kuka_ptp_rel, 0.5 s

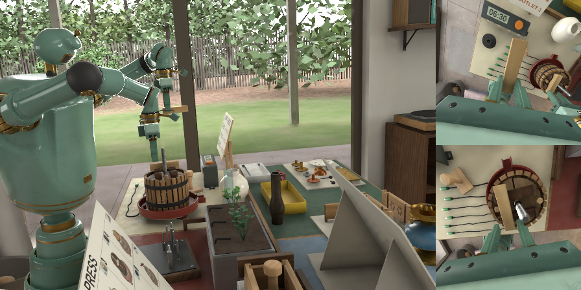R joints 118 16 -111 103 131 -85 83, 435 -35 1003, 0 0 -100, 38 -92 0, 36. L joints 129 47 -100 112 152 -116 127, 422 205 1138, 0 1 -100, 41 -91 0, 23. Torso joints 319. Base. Camera 902 -1310 1332, -18 96 -22, 98 17 -7

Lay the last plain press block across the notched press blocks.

R: PTP_REL {A1 9.87, A2 8.11, A3 2.81, A4 2.27, A5 13.07, A6 -9.68, A7 -3.54}
L: PTP_REL {A1 -1.15, A2 -9.86, A3 0.43, A4 -5.75, A5 -0.80, A6 3.20, A7 1.80}
L: GRIP(12.8)
